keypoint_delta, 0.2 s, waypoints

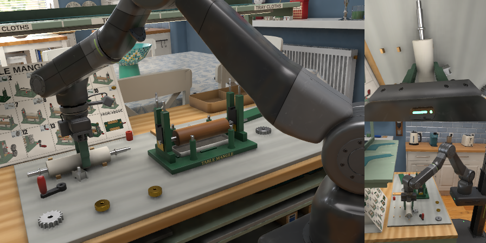R -287 366 825, 0 100 0, 49 0 -87, 43. Base. Camera 1184, -2 32 95, 100 7 0

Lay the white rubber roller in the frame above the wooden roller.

R500494500505500492495500508 B500500500
